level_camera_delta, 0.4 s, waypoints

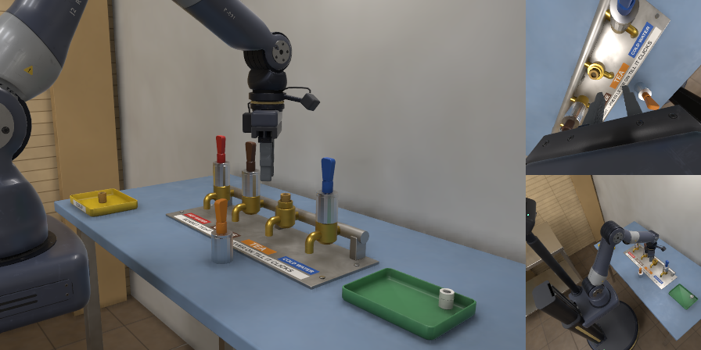R 8 209 935, 0 100 -1, -11 -1 -99, 34. Base. Camera 360, 0 22 97, 100 0 0

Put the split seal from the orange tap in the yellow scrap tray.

R537541529500500500500 B500500500
